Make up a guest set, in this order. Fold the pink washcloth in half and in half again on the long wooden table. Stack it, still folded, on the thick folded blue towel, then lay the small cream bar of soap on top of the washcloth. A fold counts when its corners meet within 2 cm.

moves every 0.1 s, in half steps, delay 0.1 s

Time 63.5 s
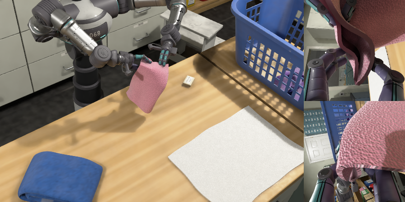C545 R508714510593531521469595493003t500492598i508507598m492505598e425675526 L521718513479514403502599514021t500519596i508485597m492488597e536705610

Lt500494500i500506500m500505500
Lt500494500i500506500m500505500
Lt500494500i500507500m500505500
Lt500494500i500508499m500506500
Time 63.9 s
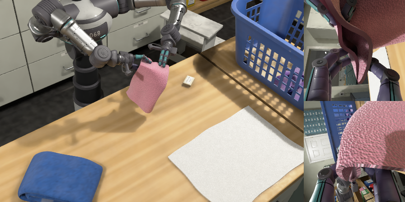C545 R508714510593532521469595493003t500492598i508507598m492505598e425675526 L521718513479514403502599514013t500514597i508488598m492492597e536705610

R500500502500502498500 Lt500493500i500509499m500506500
Lt500492499i500510498m500506499
R500498500500500500500 Li500510498m500507499
Lt500495498i500506498
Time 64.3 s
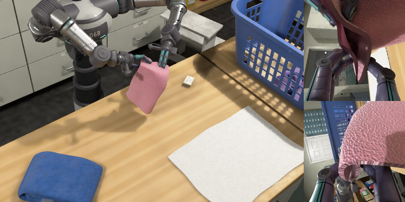C545 R508714510593531521470595493004t500492598i508508598m492505598e425675526 L521718513479514403502599514008t500512598i508491599m492495598e536705610

Lt500487495i500512495m500509496
Lt500479490i500518492m500514492
Lt500475486i500521489m500518489
hold
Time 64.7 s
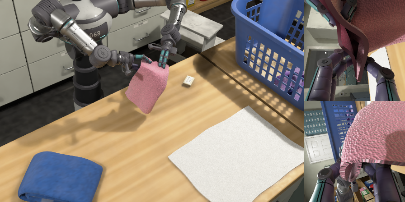C545 R508714510593531521470595493004t500492598i508509599m492505598e425675526 L521718513479514403502599513004t500509597i508492598m492496598e536705610

hold
hold
hold
hold
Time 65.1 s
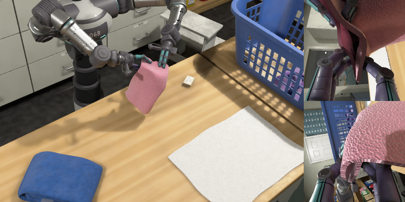C545 R508714510593531521470595493004t500492598i508509599m492505598e425675526 L521718513479514403502599513004t500509597i508492598m492496598e536705610

Lm500517490
hold
hold
hold
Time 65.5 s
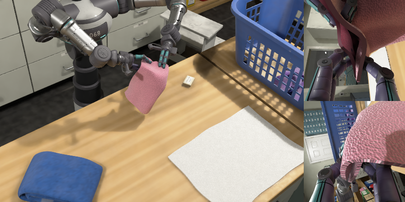C545 R508714510593531521470595493004t500492598i508509599m492505598e425675526 L521718513479514403502599513004t500509597i508492598m492496598e536706610

hold
hold
hold
hold
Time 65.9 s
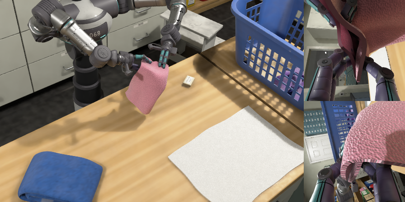C545 R508714510593531521470595493004t500492598i508509599m492505598e425675526 L521718513479514403502599513004t500509597i508492598m492496598e536706610

hold
hold
hold
hold
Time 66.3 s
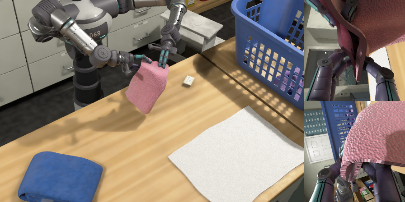C545 R508714510593531521470595493004t500492598i508509599m492505598e425675526 L521718513479514403502599513004t500509597i508492598m492496598e536706610

hold
hold
hold
hold
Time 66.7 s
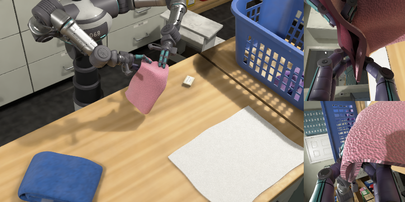C545 R508714510593531521470595493004t500492598i508509599m492505598e425675526 L521718513479514403502599513004t500509597i508492598m492496598e536706610

hold
hold
hold
R484498524500500498500 L486494524502500498500
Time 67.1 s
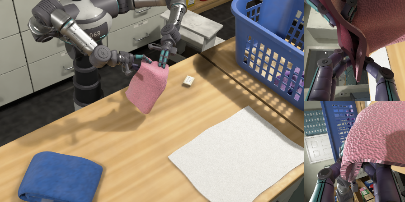C545 R508714511593531521470595493004t500492598i508509599m492505598e425675526 L521718513479514403502599514004t500509597i508492598m492496598e536706610

R471498545e465480508 L475490547
R464496554500500496500e461478510 L468486556502500500500
R467498552 L470488554502500500500
R469500552502500498500 L471488551504500500500
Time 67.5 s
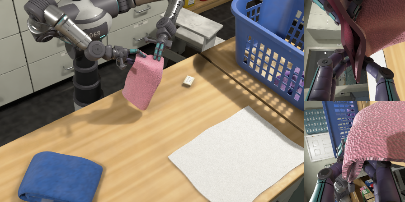C545 R501713522593529521472596493004t500492598i508509599m492505598e417671528 L514716525479515403503599515003t500509597i508493598m492496598e535699618

R467498550 L471488551
R467498550500500498500 L471488549
R473498545500500498500 L473490545502500498500
R483500528 L483494528
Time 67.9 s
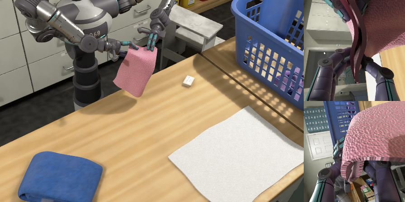C545 R495713531594528521473596494004t500492598i508508599m492505598e410668530 L509714534479517404504599516002t500509597i508494598m492496598e533693627

L493498511
hold
hold
hold
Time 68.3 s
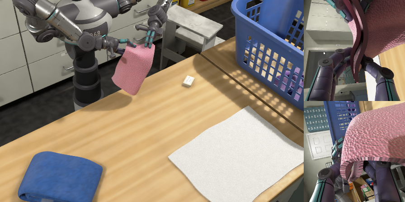C545 R494713532594528521473596494004t500492598i508508599m492505598e410668531 L508713535479517404504599517002t500509597i508494598m492496598e532693628

R500498500
hold
hold
hold
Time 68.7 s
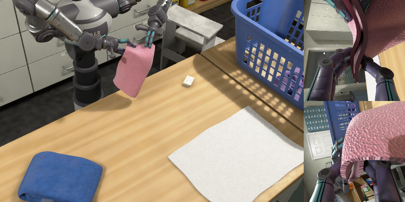C545 R494713532594528521473596494004t500492598i508508599m492505598e410668531 L508713535479517404504599517002t500509597i508494598m492496598e532693628

hold
hold
hold
hold
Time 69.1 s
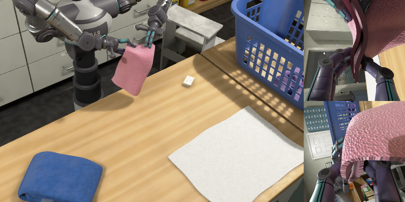C545 R494713532594528521473596494004t500492598i508508599m492505598e410668531 L508713535479517404504599517002t500509597i508494598m492496598e532693628

hold
hold
hold
hold
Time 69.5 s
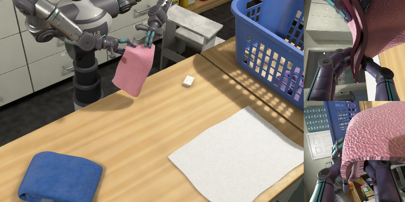C545 R494713532594528521473596494004t500492598i508508599m492505598e410668531 L508713535479517404504599517002t500509597i508494598m492496598e532693628

hold
hold
hold
hold
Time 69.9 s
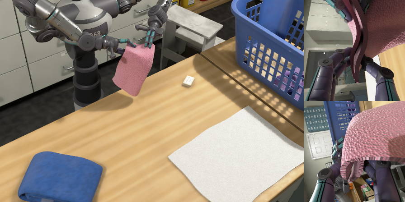C545 R494713532594528521473596494004t500492598i508508599m492505598e410668531 L508713535479517404504599517002t500509597i508494598m492496598e532693628

hold
hold
hold
hold
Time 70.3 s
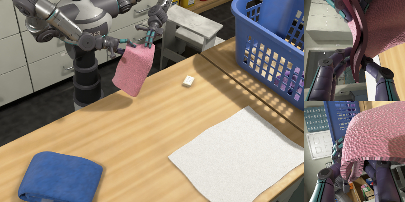C545 R494713532594528521473596494004t500492598i508508599m492505598e410668531 L508713535479517404504599517002t500509597i508494598m492496598e532693628

hold
hold
hold
hold
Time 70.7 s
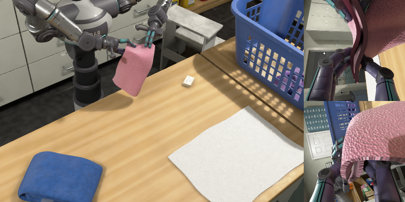C545 R494713532594528521473596494004t500492598i508508599m492505598e410668531 L508713535479517404504599517002t500509597i508494598m492496598e532693628

hold
hold
hold
hold
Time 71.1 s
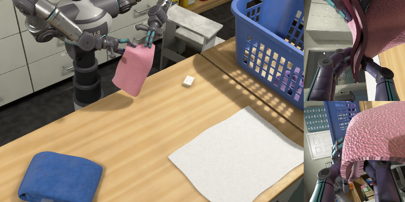C545 R494713532594528521473596494004t500492598i508508599m492505598e410668531 L508713535479517404504599517002t500509597i508494598m492496598e532693628

hold
hold
hold
hold
hold
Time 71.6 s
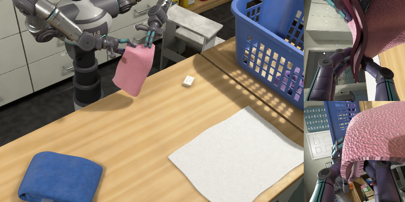C545 R494713532594528521473596494004t500492598i508508599m492505598e410668531 L508713535479517404504599517002t500509597i508494598m492496598e532693628

hold
R507502475 L505502475502500500500
R513506452498500502500 L513508452
R514512442498500504500 L514514442504500500500
R512516444 L512514446506500499500
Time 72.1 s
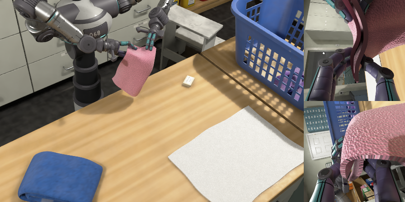C545 R496714525593529521472596493004t500492598i508508599m492505598e411671527 L510715529479518404504598518002t500509597i508494598m492496598e533693620

R511518449498500504500 L511516451
R511518451 L509520451506500499500
R511522453500500504500 L509522453506500499500
R509524455500502504500 L507524457506500497500
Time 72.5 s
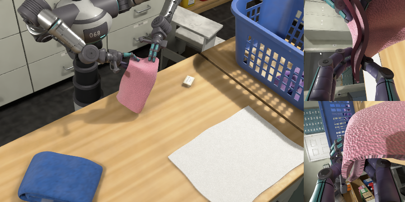C545 R498718514592532521469595493004t500492598i508508599m492505598e416675523 L513718518479522405504597522002t500509597i508494598m492496598e533695610

R508528459498502504500 L508530459508500497500
R506532461 L508534461508500497500
R506538465498500502500 L506538465508500499500
R507542469498500504500 L505542471510500499500
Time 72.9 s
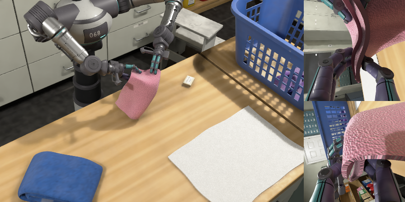C545 R500725506592534521467594493004t500492598i508508599m492505598e421680519 L514725509480528406506596527002t500509597i508494598m492496598e532698601

R505544475498500504500 L503546475510500497500
R504544479498500504500 L504544479508500497500
R501528488 L503528490506500499500
L500510498
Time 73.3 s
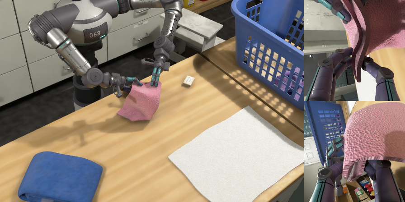C545 R501735500590537521464593492003t500492598i508508599m492505598e424686516 L515735504480534408507594533002t500509597i508494598m492496598e531702595

hold
hold
hold
hold
R498484504514500497500e502496504 L496480504506498501500
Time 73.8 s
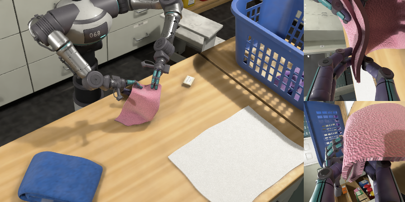C545 R501735500590537521464593492003t500492598i508508599m492505598e424686516 L515735504480534408507594534002t500509597i508494598m492496598e531702595

R495470507527498491500 L491460511512496501500
R491464509533496490500 L490452515516494502500
R489464511533496490500 L488452515518494502500
R492464515533498490500 L488454517520494502500
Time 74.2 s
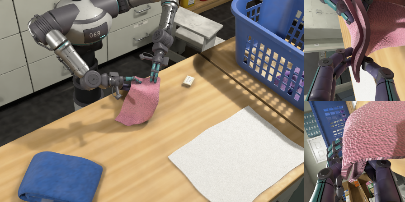C545 R499728502592526530469594512003t500492598i508508599m492505598e422685516 L513726506482544412504590544002t500509597i508494597m492496598e524688596

R490464515533498490500 L488454521520492502500i500517491
R488466517533498490500 L486456524523492504500
R488468519535498490500 L487460526525492503500
R489468525535498490500 L489462529524492501500
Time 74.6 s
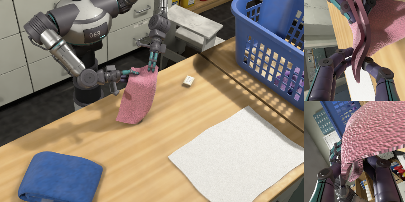C545 R497721506593512536475591535003t500492598i508508598m492505598e418685515 L511717511486557419499582558002t500509597i508495597m492496598e514675599

R491468529533498490500 L492464535524492501500
R492468537533498492500 L492466539526492503500
R495470543533498492500 L494470541526492503500e453468515
R495470549533500492500 L496474541526494501500
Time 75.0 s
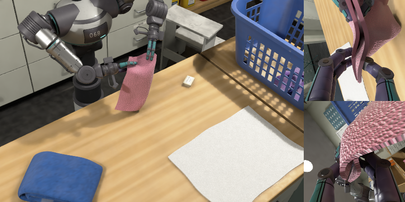C545 R495713515592495538481579558003t500492598i508507598m492505598e414683515 L509710521490573432493568573002t500509597i508495597m492497597e503667602

R497474549531500493500 L496478539524494501500
R497484532520500496500 L497488526516496500500
L499496510
hold
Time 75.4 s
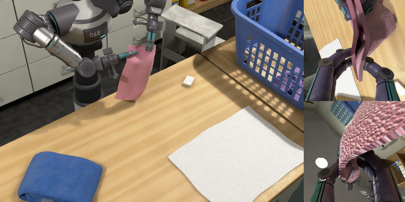C545 R495710520592488537482572567004t500492598i508507598m492505598e411683515 L509707525491579439492560579002t500509597i508495597m492497597e499664604

hold
hold
hold
hold
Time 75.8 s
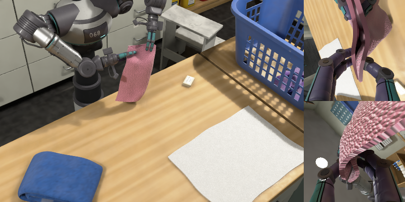C545 R495710520592488537482572567004t500492598i508507598m492505598e411683515 L509708525491579439492560579002t500509597i508495597m492497597e499664604

hold
hold
hold
hold
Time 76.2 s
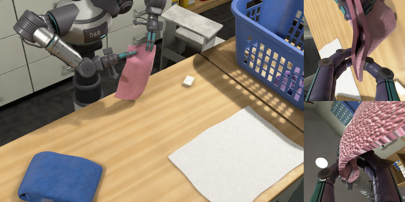C545 R495710520592489537482572567004t500492598i508507598m492505598e411683515 L509708525491579439492561579002t500509597i508495597m492497597e499664604

hold
hold
hold
hold
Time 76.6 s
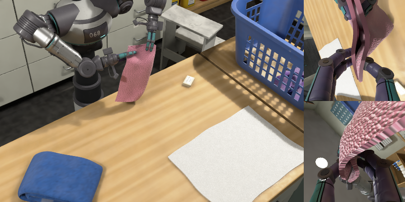C545 R495710520592489537482572567004t500492598i508507598m492505598e411683515 L509708525491579439492561579002t500509597i508495597m492497597e499664604

hold
hold
hold
hold
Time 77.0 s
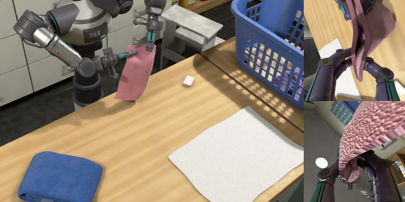C545 R495710520592489537482572567004t500492598i508507598m492505598e411683515 L509708525491579439492561579002t500509597i508495597m492497597e499664604

hold
hold
hold
hold
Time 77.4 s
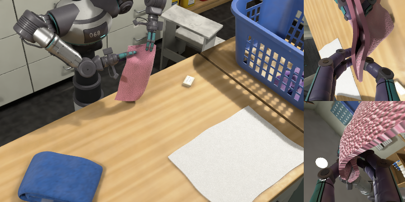C545 R495710520592489537482572567004t500492598i508507598m492505598e411683515 L509708525491579439492561579002t500509597i508495597m492497597e499664604

hold
R502498496 L500500496
R505502475504498500500 L505504475502498500500
R511506455506496499500e523516493 L511508453506496501500
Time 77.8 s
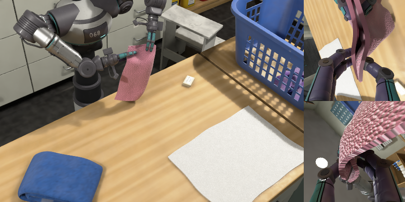C545 R495710518592488537482572567004t500492598i508507598m492505598e412684515 L509708523491579439491560579002t500509597i508495596m492497597e499665602

R514512444506496501500 L512512444506496501500
R514514446506496501500 L512514446506496501500
R513516450508496499500 L513518450508496501500
R513520452508498499500 L513522452508496501500
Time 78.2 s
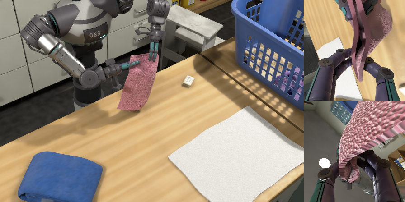C545 R499714506591486540479568571004t500492598i508507598m492505598e418689512 L513712510492583444488555583002t500509597i508496596m492497597e499671589

R513526454508498501500 L511526455508498501500
R512530459508498501500 L510528459508498501500
R510532461506500501500 L510532463
R510534463504500502500 L510536465502500500500
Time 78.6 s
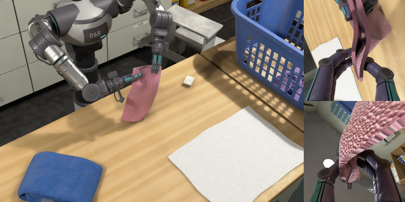C545 R501721497590485540478564574004t500492598i508507598m492505598e424698510 L515718501492585448486551585002t500509597i508496596m492497597e500682578

R508538467500500500500 L509540469500500498500
R509542469496500498500 L507542471496500498500
R507544473492500499500 L505544475492500499500
R506542477490500499500 L506542479490500497500
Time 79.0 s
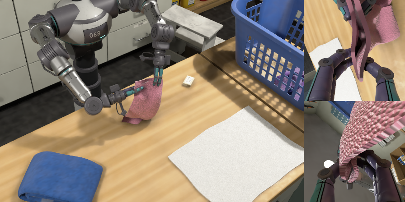C545 R503729491590486541478566572004t500492598i508507598m492505598e429709509 L516726496492583445487553584002t500509597i508496596m492497597e502690572

R502526486 L503528488
hold
hold
hold
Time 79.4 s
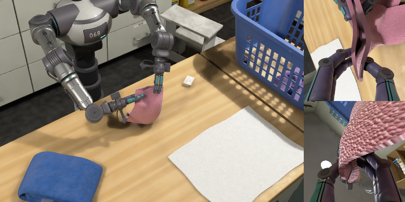C545 R503732489590487541478568570004t500492598i508507598m492505598e431714509 L517729494493582443487556582002t500509597i508495596m492497597e502691571

hold
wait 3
R497476512502500500500 L497476512502498502500
R494452523504500502500 L495452525504498504500
R491442531506498501500 L490440533506498503500
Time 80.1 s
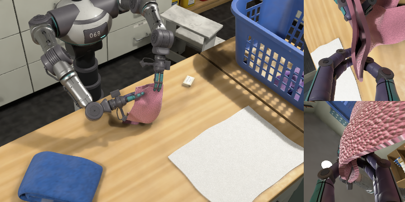C545 R503728492590487541478567571004t500492598i508507598m492505598e429708509 L516725497493583444486555583002t500509597i508495596m492497597e501688573

R490446533506496501500 L488444538506498501500
R490450537506496501500 L488448541508496499500
R488452541506496499500e477446513 L487450546508496499500
R487456548508494497500 L485454550508494497500
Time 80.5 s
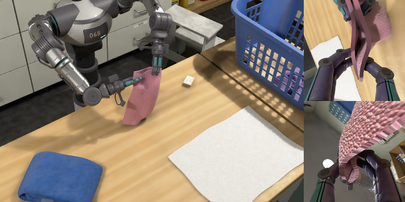C545 R500716501589485543475563573004t500492598i508507598m492505598e423696510 L513712506494586449483550585002t500509597i508495596m492497597e499678580

R487462552508494495500 L484458554508492495500
R486468554509492493500 L482462556509492493500
R486472558509490491500 L482466558509492491500
R484478560509490491500 L480476560509492491500
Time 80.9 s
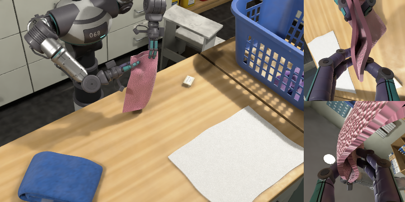C545 R497710511586478547474560576003t500492598i508507598m492505598e418690512 L510705517501588453481546587002t500510597i508496596m492497597e492668590

R482486560509490493500 L479484563509490493500
R480494560507490493500 L477492565510490495500
R478498561506490495500 L475498565508490497500
R478500559506490497500 L473502563508488497500e519482566
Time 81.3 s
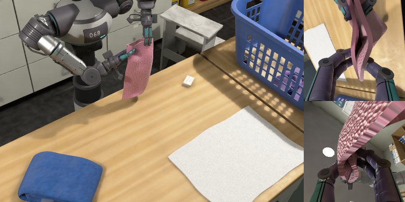C545 R492708526580471552470557577004t500492598i508507598m492505598e414688512 L505703532509591460475541588002t500510597i508496596m492497597e484662601

R478502557506488497500 L474500559506490497500e562494570
R488502536 L486496538502494498500e551500545
R495500513 Le520502516
hold
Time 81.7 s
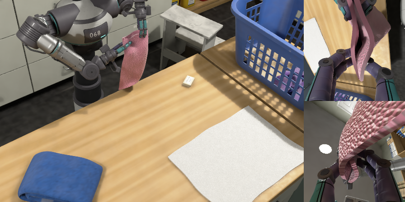C545 R490708532578469555468556577004t500492598i508507598m492505598e413687513 L502703539511592461472540587002t500510597i508496596m492497597e493661611

hold
hold
hold
hold
